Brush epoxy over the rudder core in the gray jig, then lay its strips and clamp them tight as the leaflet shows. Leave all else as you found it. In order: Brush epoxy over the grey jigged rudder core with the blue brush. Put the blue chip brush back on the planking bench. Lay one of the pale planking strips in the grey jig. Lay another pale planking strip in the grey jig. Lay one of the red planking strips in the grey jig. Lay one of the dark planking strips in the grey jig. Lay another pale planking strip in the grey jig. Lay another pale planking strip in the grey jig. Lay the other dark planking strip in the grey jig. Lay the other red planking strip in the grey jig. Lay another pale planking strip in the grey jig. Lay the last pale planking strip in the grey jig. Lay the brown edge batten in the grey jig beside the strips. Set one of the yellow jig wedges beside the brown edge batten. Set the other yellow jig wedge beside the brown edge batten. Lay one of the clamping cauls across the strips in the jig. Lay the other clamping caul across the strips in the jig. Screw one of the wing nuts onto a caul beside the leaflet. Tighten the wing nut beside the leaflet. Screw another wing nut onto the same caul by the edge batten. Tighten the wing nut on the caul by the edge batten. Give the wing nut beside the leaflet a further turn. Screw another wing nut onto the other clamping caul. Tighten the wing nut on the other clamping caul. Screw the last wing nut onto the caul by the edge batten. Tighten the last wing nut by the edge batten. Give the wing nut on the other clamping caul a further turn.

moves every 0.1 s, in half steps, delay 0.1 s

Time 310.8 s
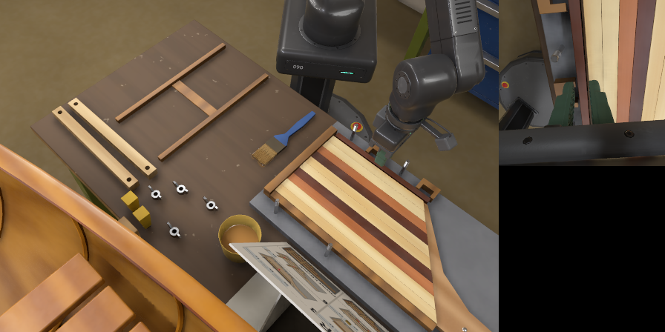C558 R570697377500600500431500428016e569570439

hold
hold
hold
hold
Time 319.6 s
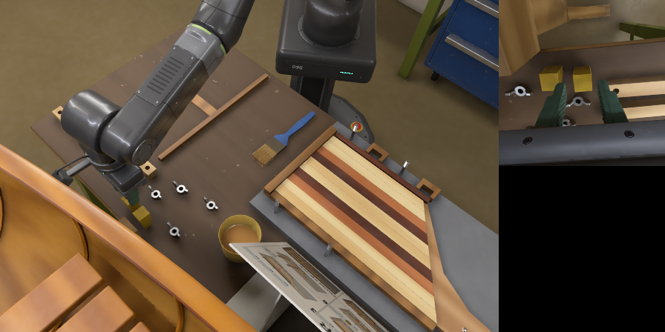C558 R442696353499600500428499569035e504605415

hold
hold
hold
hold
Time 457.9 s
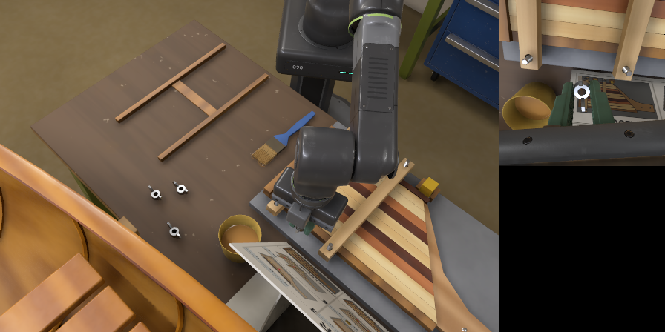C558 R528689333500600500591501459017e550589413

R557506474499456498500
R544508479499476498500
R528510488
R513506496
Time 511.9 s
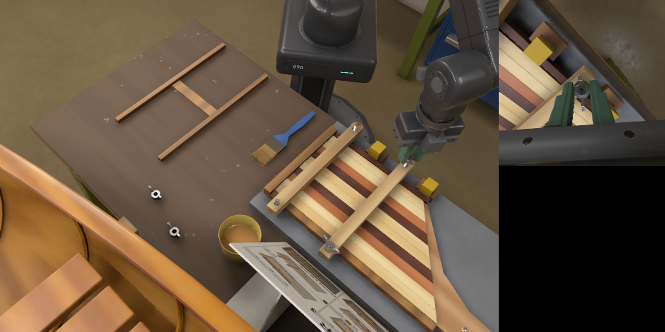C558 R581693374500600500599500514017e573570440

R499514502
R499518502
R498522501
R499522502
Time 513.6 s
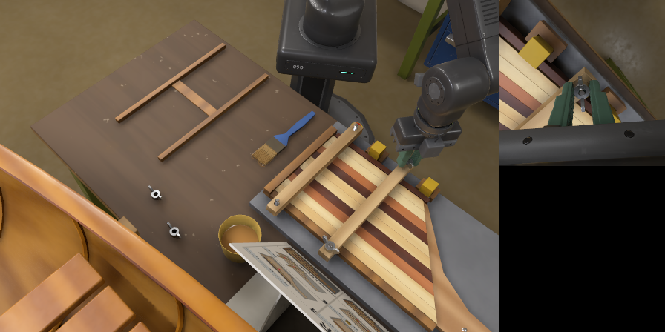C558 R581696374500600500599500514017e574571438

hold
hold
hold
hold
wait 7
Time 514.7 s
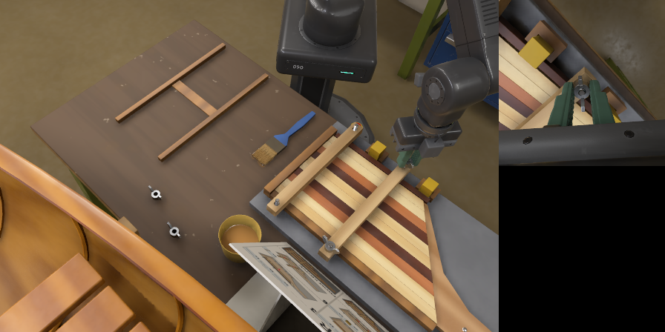C558 R581696374500600500599500514017e574571438

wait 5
R499502504500546500504
R499502504500592500500
R499502504500610500500
R499502504500612500500
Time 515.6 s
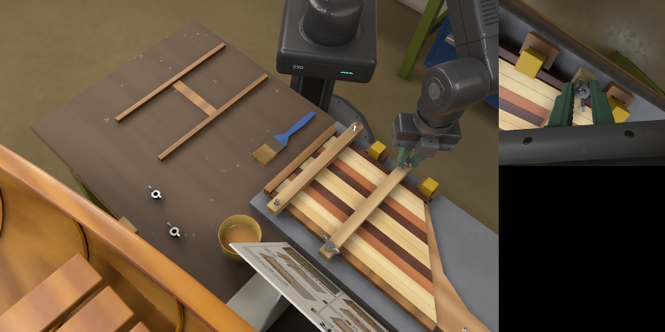C558 R581696374500600500596500471017e574571438

R499502504500612500500
R497502505500612500500
R497502505500612500500
R497502505500612500500
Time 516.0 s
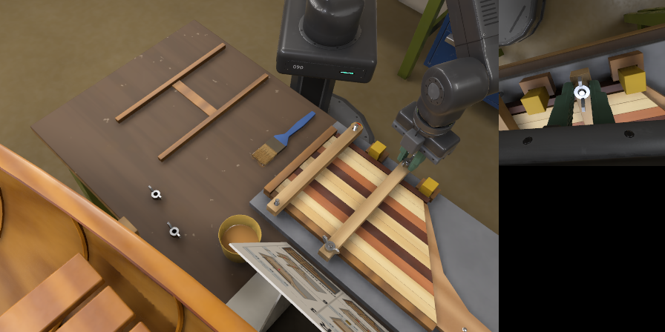C558 R582696374500600500543500410018e574571438

R497502505500612500500
R497502505502612499500
R497502505502612499500
R497502505502612501500
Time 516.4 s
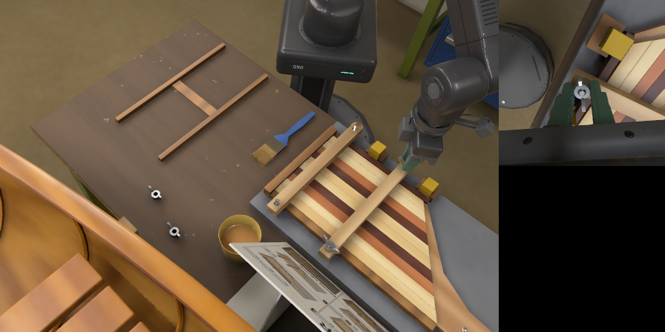C558 R582696373500600500462500408018e574571438

R498502507502612501500
R498502507500612500500
R498502507500612500500
R498500507502612499500
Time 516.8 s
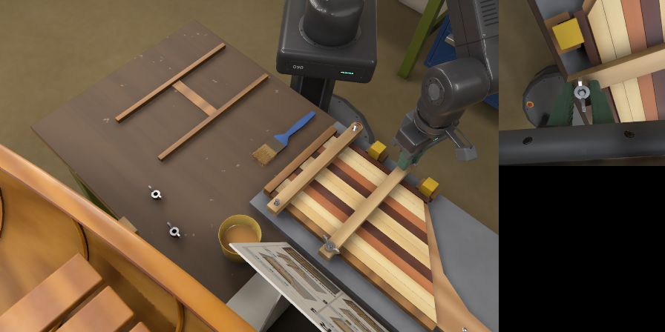C558 R581696373500600499406500467018e574571438

R498500507502612499500
R498500507502612499500
R498500507502612499500
R498500507500612500500
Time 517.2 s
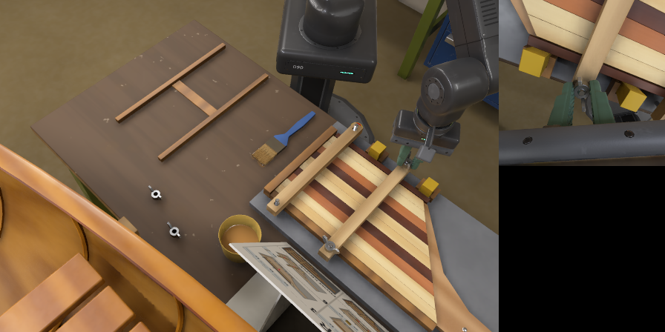C558 R581696373500600500412500548018e574571438

R500500506500612500500
R500500506502612499500
R500500506502612499500
R500500506500612500500
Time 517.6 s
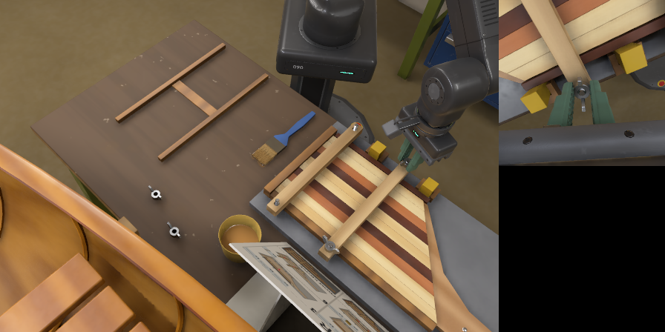C558 R581696374500600500476500597018e574571438

R499500504500612500500
R499500504500612500500
R499500504500612500500
R499500504500604500532
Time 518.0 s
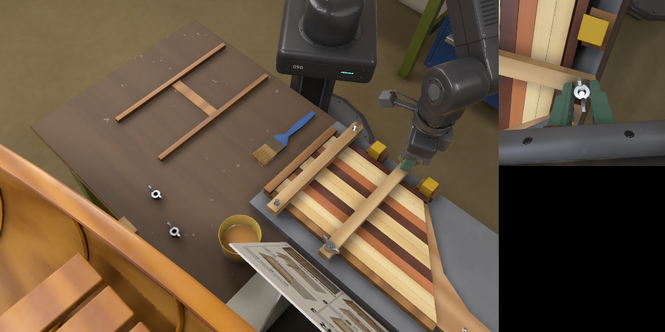C558 R581696374500600500556500583018e574572438

R499500504500566500500
hold
hold
hold
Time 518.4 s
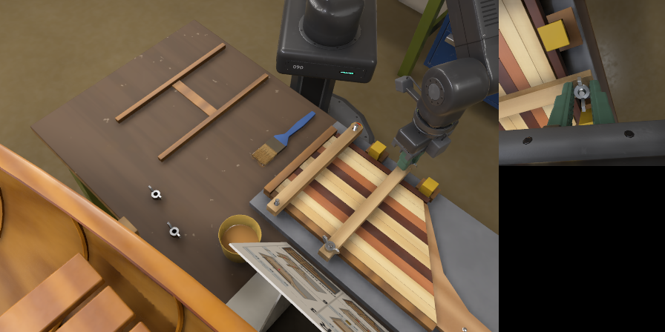C558 R581696374500600500584500555026e574572438

hold
hold
hold
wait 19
R499498502499454498500
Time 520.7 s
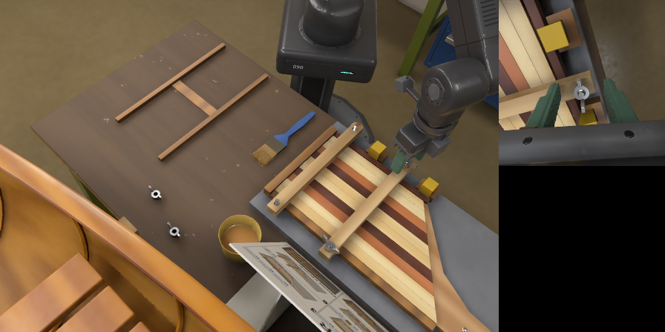C558 R581697374500600500584500555050e574572438

R499498502499406498500
R499498502500390500500
R499500502500390500500
R499500502500390500500
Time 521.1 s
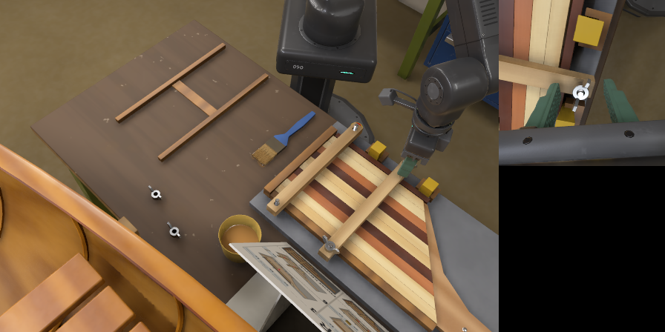C558 R581697374500600500523500597050e574571438

R499498502500390500500
R501498502500390500500
R501498502500390500500
R499498502500390500500
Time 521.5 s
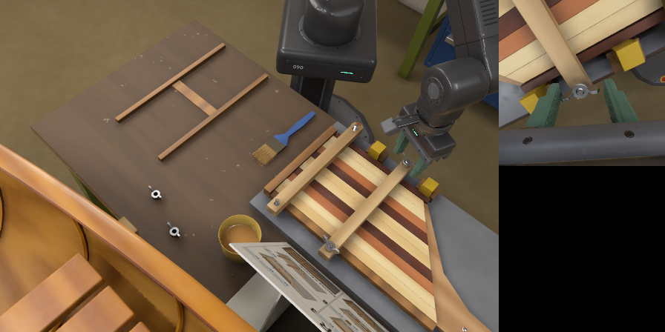C558 R581697374500600500443500582050e574571438

R498498501500390500500
R498500501500390500500
R499500502500390500500
R499498502500390500500
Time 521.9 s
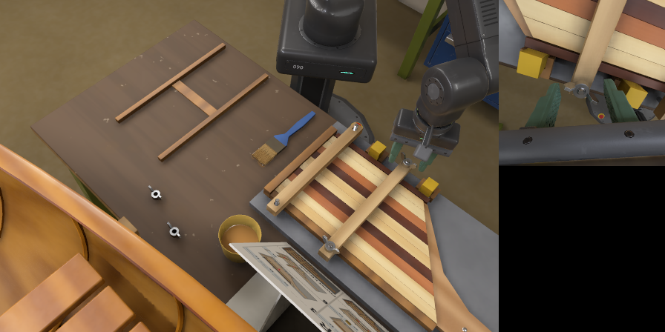C558 R581697374500600500401500513050e574572438

R499498502500390500500
R499498502500388500500
R499498502500388500500
R499498502500390500500
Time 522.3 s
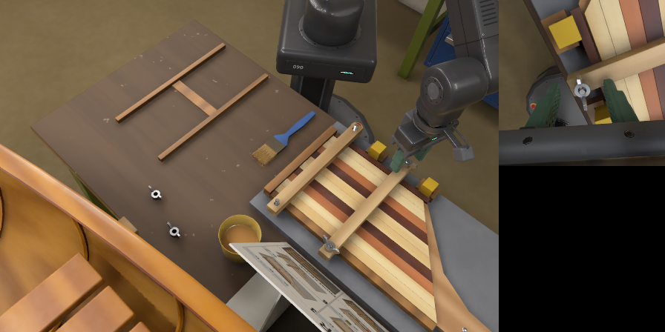C558 R581696374500600500424500435050e574571438

R501500502500390500500
R501500502500390500500
R498498501500390500500
R498498501500390500500
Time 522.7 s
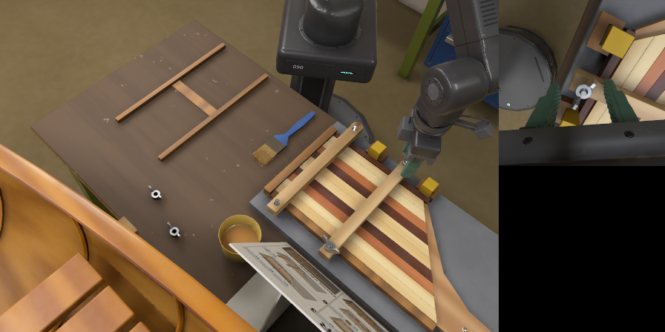C558 R581697374500600500497500400050e574572438

R499498502500390500500
R499498502500390500500
R499498502500390500500
R499498502500390500500
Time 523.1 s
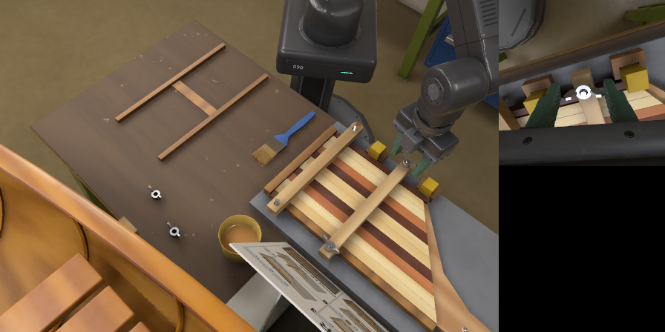C558 R581696374500600500572500431050e574572438

R501500502499390498500
R501500502499390498500
R499498502500396500460
R499496502500434500460
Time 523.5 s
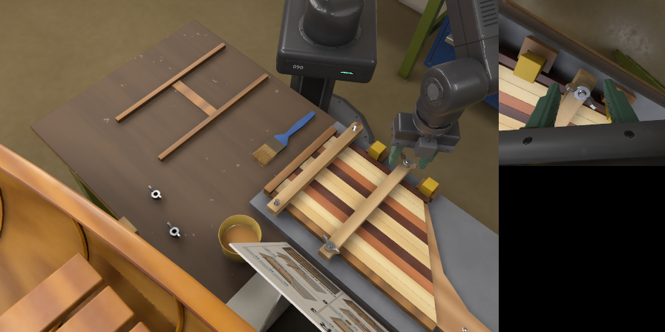C558 R581697374500600500600500505050e574572438

R498496501500476500460
hold
R499498502500500500467
hold
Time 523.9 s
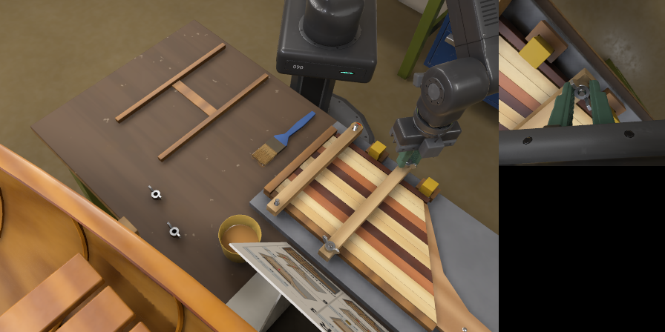C558 R581696374500600500599500516016e574571438

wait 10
R499498502500546500504
R499498502500594500500
R499498502500610500500
R499498502500610500500
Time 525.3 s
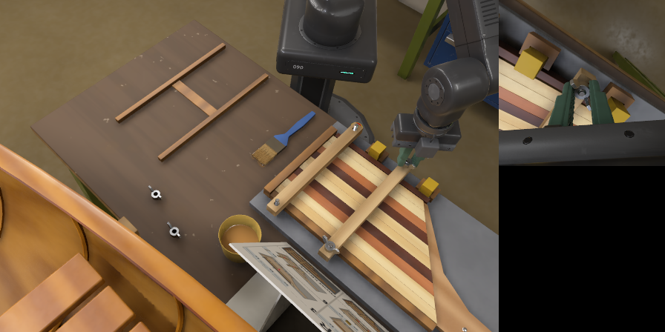C558 R582696374500600501596500472016e574571438

R497498503500610500500
R497498503500610500500
R497498503501610502500
R497498503501610502500
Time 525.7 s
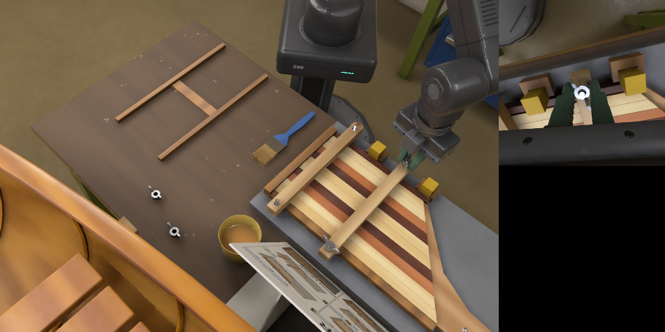C558 R582696374501600500544500410017e574572438

R495498505501612502500
R495498505500612500500
R495498505500610500500
R495498505501610502500
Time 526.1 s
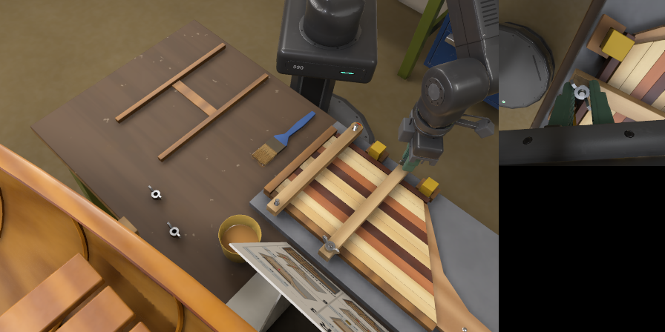C558 R582696373501600500462500407017e574571438

R496498507502610501500
R496498507502612499500
R496498507502612499500
R498498507502610499500
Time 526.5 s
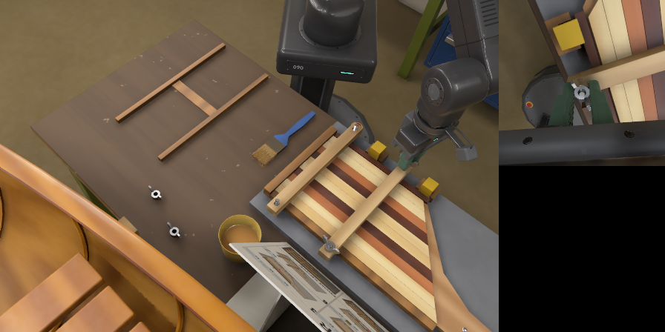C558 R582696373500600499406500466017e574571438

R498498507502610499500
R498498507502610499500
R498498509502610499500
R498498509502612499500
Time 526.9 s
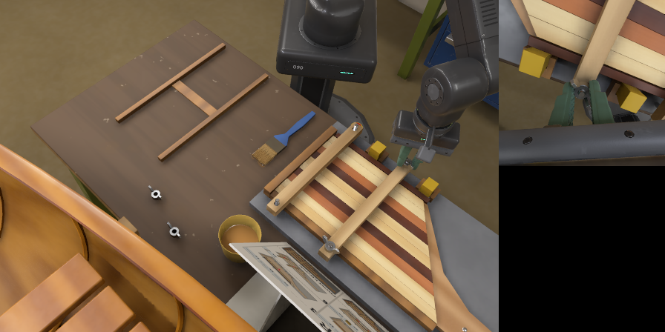C558 R581696373500600499412500547017e574571438

R500498506502612499500
R500498506502610499500
R500498506502610499500
R500498506502610499500
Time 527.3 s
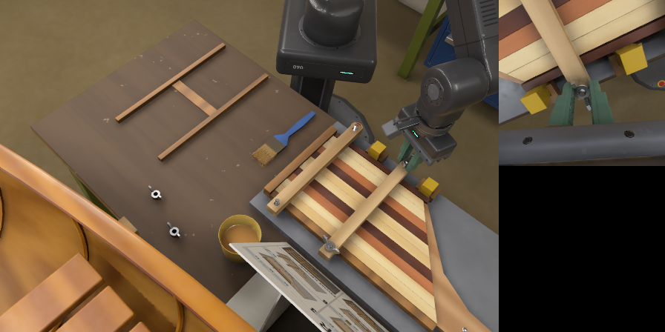C558 R581696373500600500476500597017e574571438

R500498506500610500500
R502496506500612500500
R501496504499612498500
R501496504499602498533
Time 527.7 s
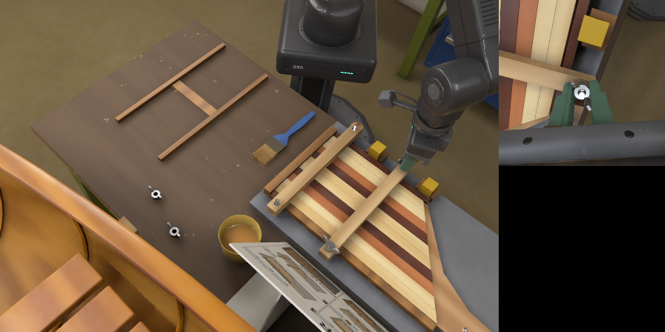C558 R581697374500600500556500583017e574571438

R499496504500562500500
hold
hold
hold
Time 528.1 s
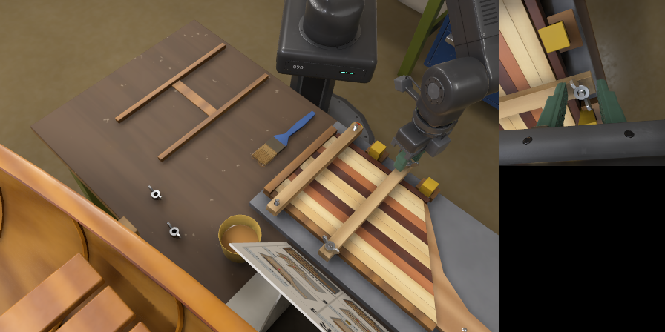C558 R581696374500600500583500556050e574571439

R500500500
hold
hold
hold
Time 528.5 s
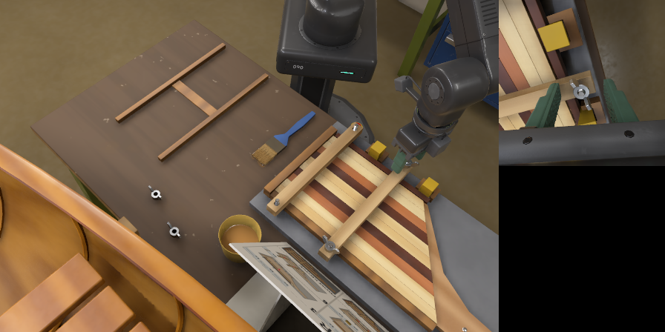C558 R581696374500600500583500556050e574571438

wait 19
R499498502500454500500
R499498502500408500500
R499498502500392500500
R499498502499390498500
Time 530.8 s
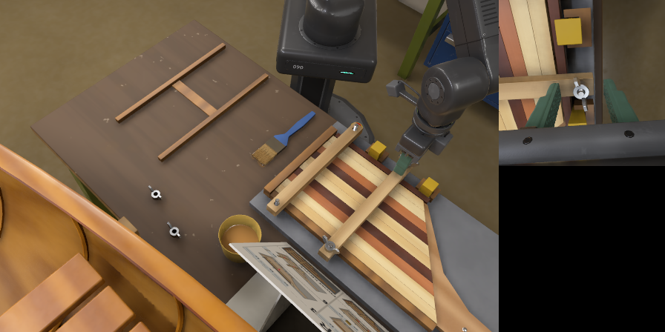C558 R581696374500600500551500586050e574571439

R499500502499390498500
R499500502500390500500
R501498502500390500500
R501498502500390500500
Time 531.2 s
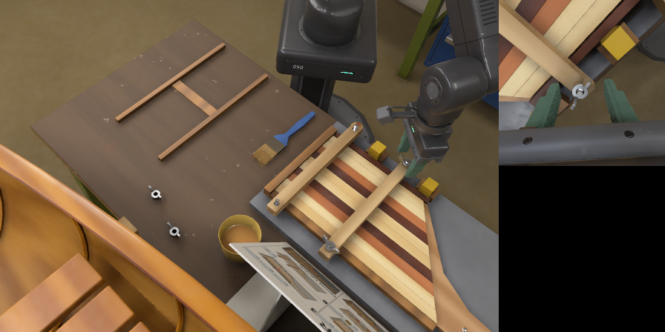C558 R581696374500600500470500595050e574571439

R498498501500390500500
R498498501500390500500
R499498502500390500500
R499500502500388500500
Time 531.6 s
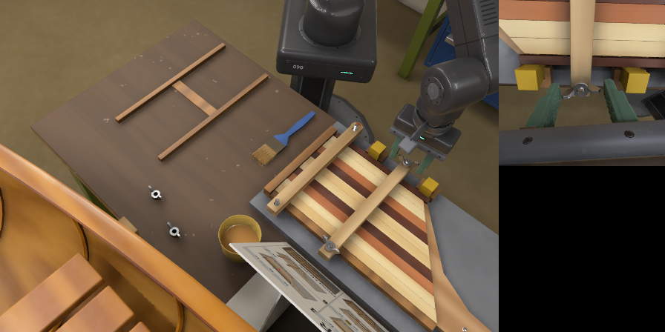C558 R581696374500600500409500542050e574571439

R499500502500388500500
R499498502500390500500
R499498502500390500500
R499498502500390500500
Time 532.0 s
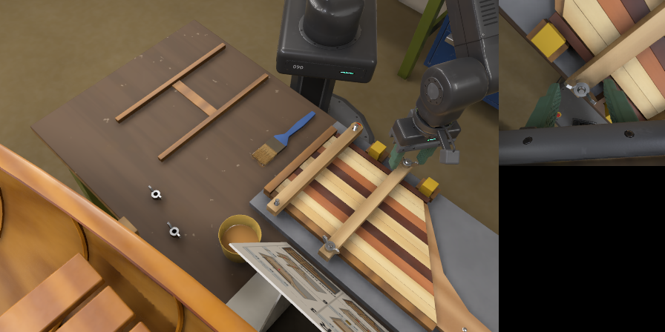C558 R581696374500600500408500461050e574571438

R501498502500390500500
R501498502500390500500
R499500502500390500500
R498500501500390500500
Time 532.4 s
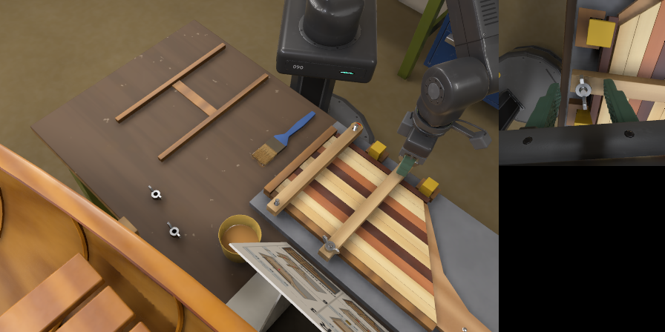C558 R581696374500600500467500405050e574571438

R498498501500390500500
R499498502499390498500
R499498502499390498500
R499498502500390500500
